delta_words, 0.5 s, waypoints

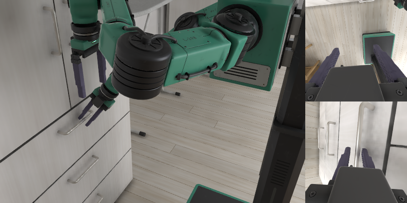R -252 678 947, -62 78 -2, -73 -57 38, 26. L -158 404 722, 0 100 0, 46 0 89, 80. Camera 1369, 0 53 85, 100 0 0

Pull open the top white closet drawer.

R right 1 tipaway 0 close 26 L right 0 tipaway 0
